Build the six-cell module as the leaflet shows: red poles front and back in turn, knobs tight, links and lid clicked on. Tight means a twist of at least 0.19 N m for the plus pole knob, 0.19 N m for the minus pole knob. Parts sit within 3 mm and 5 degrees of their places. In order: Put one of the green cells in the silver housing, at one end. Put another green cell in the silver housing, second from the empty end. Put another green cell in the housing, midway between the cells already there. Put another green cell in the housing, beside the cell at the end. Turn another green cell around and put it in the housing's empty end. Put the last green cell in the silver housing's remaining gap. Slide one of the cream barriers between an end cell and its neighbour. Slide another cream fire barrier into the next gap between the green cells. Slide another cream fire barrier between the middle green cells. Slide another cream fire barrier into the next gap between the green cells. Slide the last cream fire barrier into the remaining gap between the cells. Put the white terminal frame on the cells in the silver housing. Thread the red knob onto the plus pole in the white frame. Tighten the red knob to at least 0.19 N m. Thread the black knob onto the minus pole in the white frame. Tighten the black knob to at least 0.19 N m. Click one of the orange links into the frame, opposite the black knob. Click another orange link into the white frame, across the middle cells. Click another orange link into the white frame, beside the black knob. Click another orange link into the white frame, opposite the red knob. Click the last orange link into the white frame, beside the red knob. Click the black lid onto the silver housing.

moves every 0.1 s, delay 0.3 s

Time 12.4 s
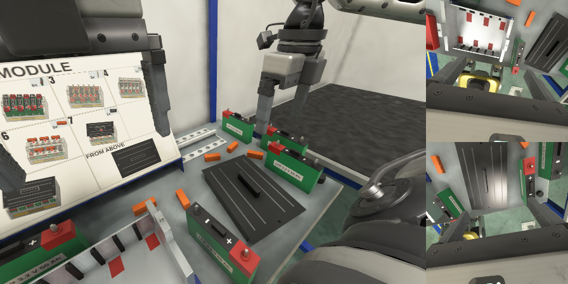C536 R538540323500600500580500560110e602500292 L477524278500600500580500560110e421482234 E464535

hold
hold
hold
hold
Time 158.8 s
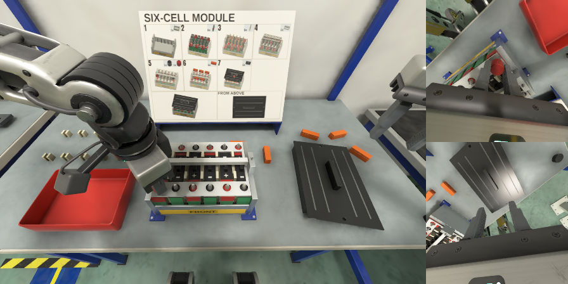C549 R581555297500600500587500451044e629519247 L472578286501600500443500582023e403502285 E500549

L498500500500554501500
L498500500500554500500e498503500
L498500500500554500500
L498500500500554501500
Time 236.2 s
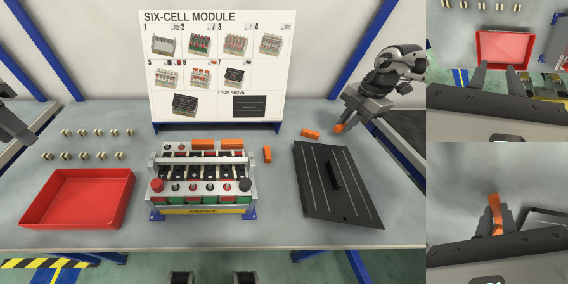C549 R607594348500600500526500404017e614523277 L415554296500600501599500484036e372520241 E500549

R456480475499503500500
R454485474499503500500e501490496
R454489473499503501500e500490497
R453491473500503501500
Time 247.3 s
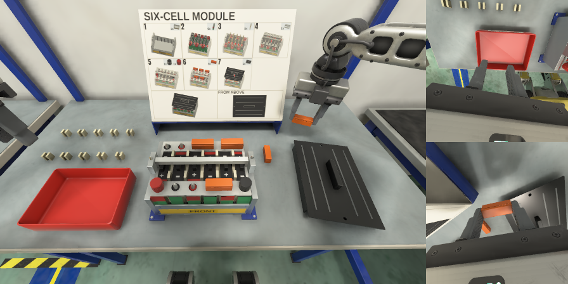C549 R565582342500600500593500463053e607518283 L415554296500600501599500484036e372520242 E500549

R452488486499493501500
R452489486499493501500e476490514
R452489485500493500500
R452488485500493500500
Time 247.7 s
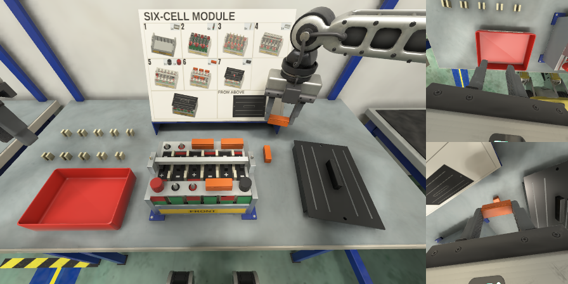C549 R541576334500600500597500474053e597514290 L415554296500600501599500484036e372520242 E500549

R452488485500493500500
R453489485500493500500
R453489485500494501500
R452488486500494501500e462491508
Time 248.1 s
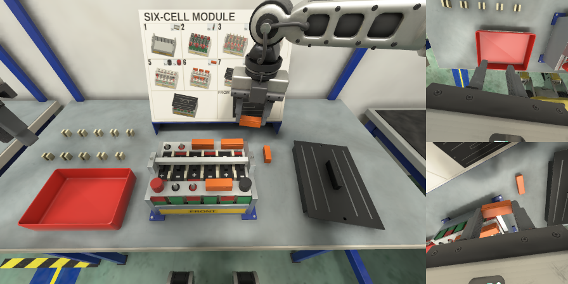C549 R519571328501600500599499485053e584510297 L415554296500600501599500484036e372520242 E500549

R452488486500494500500e460491506
R452490486500494500500e459493504
R453493485500495501500
R457499487500496501500
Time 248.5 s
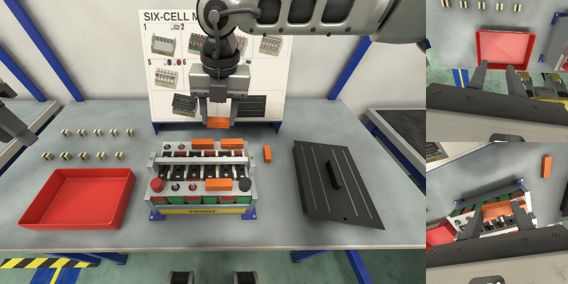C549 R498566321501600500600499495053e567507300 L415554296500600501599500484036e372520242 E500549

R465507489
R475514492500498500500
R487515496
R495512499
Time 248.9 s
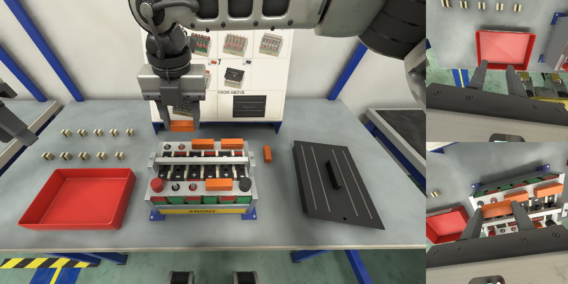C549 R481565316500600499600500500053e554506301 L415554296500600501599500484036e372520242 E500549

R499506500
hold
hold
R501504500
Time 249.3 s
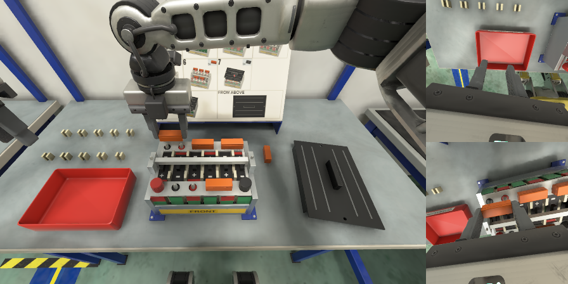C549 R476571314500600500600500502053e547510301 L415554296500600501599500484036e372520241 E500549

R501508500
R501509500
R500508500
R500506500
R500505499
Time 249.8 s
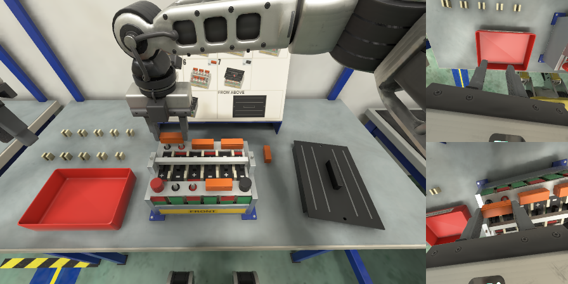C549 R476573314500600499600500502053e547511301 L415554296500600501599500484036e372520242 E500549

R500505500
R500506500
R500506500
R500505500
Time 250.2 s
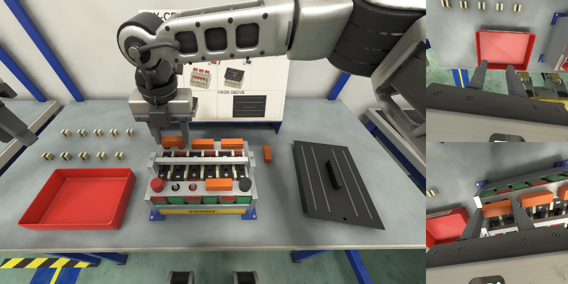C549 R476576314500600500600500502053e547512302 L415554296500600501599500484036e372520242 E500549

R500505500
R500507500
R500509500500500500500
R500511500
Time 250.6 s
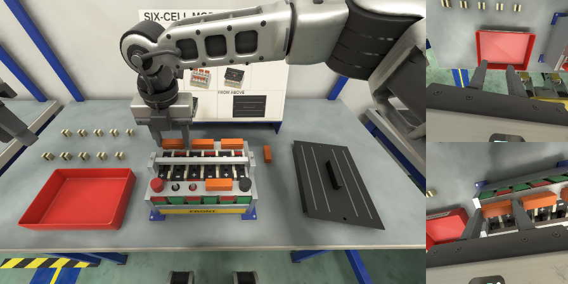C549 R476578314500600500600500502053e547513302 L415554296500600501599500484036e372520242 E500549

hold
R500509500
R500504500
R500498500
R500497500
